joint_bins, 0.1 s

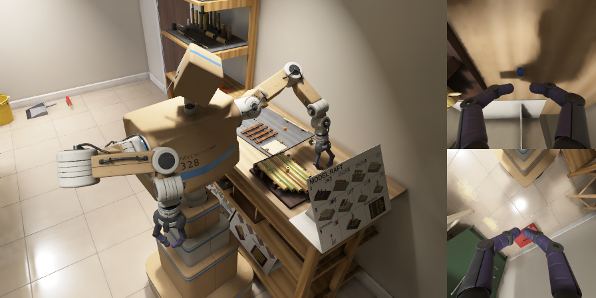R joints 136 37 -111 120 -84 34 123, 322 -279 223, -3 -7 -100, 71 70 -7, 3, tips 0 -10 146, 0 10 146. L joints 32 109 -65 107 -32 7 1, 281 590 39, 37 -4 -93, 10 100 -1, 24, tips 0 21 130, 0 -20 131. Torso joints 456. Base. Camera 864 -504 1010, -63 49 -60, 62 79 1

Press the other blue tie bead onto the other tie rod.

128 128 128 128 128 128 128 6 128 128 128 128 128 128 127 125 126 127 131 126 127 48 128 128 128 128 128 128 128 128 128 128
